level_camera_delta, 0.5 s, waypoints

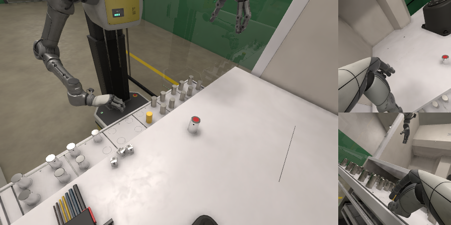R -194 650 626, 72 69 5, 69 -71 -14, 6, tips 17 40 134, 24 62 135, 7 62 135, -11 63 132. L 234 168 650, 0 100 0, -73 0 68, 104, tips 9 10 133, 25 -112 135, 6 -113 135, -11 -113 131. Camera 1378, 9 72 69, 99 -12 0

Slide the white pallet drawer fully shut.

R487561525506519480502t500498500i500500501m500501500r500501499 L501500501500500500500
